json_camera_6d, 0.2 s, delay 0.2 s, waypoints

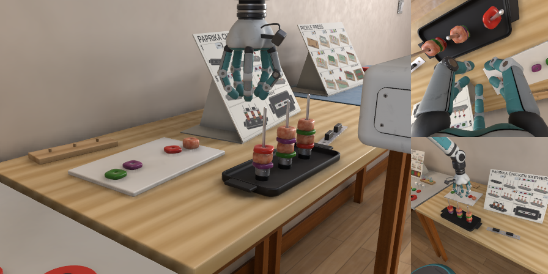R 92 -96 928, 0 96 28, -89 -13 44, 43, tips 0 -30 147, 28 -10 147, 17 24 147, -18 24 147, -28 -9 147. Base. Camera 334, 0 -96 -29
{"arm": {"position": [0.092, -0.096, 0.928], "rotation": [-0.456, 0.251, -0.854, -0.890, -0.132, 0.437], "gripper": 0.043, "thumb": [0.000, -0.030, 0.147], "index": [0.028, -0.010, 0.147], "middle": [0.017, 0.024, 0.147], "ring": [-0.018, 0.024, 0.147], "little": [-0.028, -0.009, 0.147]}, "base": [0.000, 0.000, 0.000]}

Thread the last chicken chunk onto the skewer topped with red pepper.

{"arm": {"position": [0.052, -0.075, 0.960], "rotation": [-0.487, 0.252, -0.836, -0.873, -0.146, 0.465], "gripper": 0.044, "thumb": [0.000, -0.030, 0.147], "index": [0.028, -0.010, 0.147], "middle": [0.018, 0.025, 0.147], "ring": [-0.018, 0.024, 0.147], "little": [-0.029, -0.010, 0.147]}, "base": [0.000, 0.000, 0.000]}
